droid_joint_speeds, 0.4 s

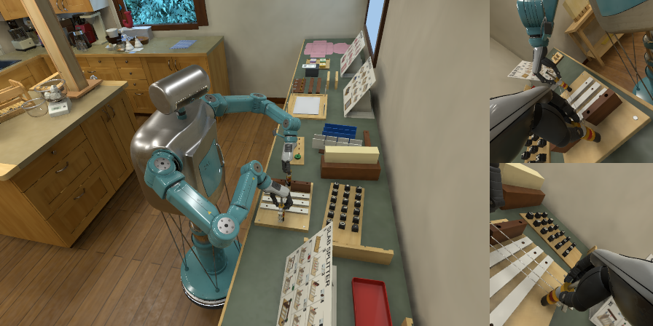R joints 66 26 -81 119 26 -97 84, 447 -61 980, 5 -1 -100, 100 -3 5, 16, tips 15 30 124, 21 61 125, 4 62 125. L joints 66 52 -69 103 98 -62 -48, 440 166 982, 5 -1 -100, -2 100 -2, 11, tips 16 -32 124, 22 -56 124, 3 -62 124. Torso joints 370. Base. Camera 581 -870 1893, -25 73 -63, 96 25 -9

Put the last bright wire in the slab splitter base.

[0.00, 0.00, 0.00, -0.02, 0.00, 0.01, 0.00, 0.94, 0.003, -0.039, 0.013, 0.002, 0.027, 0.009, -0.001, 0.014, 0.004, -0.01, 0.01, 0.00, 0.00, 0.00, 0.01, -0.01, 0.98, 0.000, 0.035, 0.015, 0.004, -0.018, 0.008, -0.004, -0.017, 0.008, 0.000, 0.000, 0.000, 0.000]
